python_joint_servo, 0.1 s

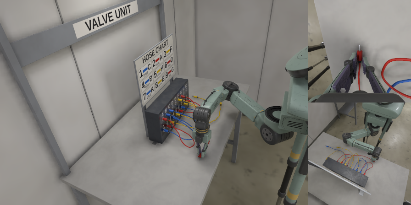R joints 42 98 -73 129 107 -95 3, 554 151 20, 0 5 -100, 100 -8 0, 13. Torso joints 589. Base. Camera 267 990 934, 46 -70 -54, -87 -48 -11
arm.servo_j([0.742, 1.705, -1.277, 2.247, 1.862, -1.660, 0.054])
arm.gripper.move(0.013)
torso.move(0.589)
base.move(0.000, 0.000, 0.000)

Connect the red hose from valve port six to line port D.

arm.servo_j([0.745, 1.748, -1.228, 2.218, 1.922, -1.678, 0.076])
arm.gripper.move(0.000)
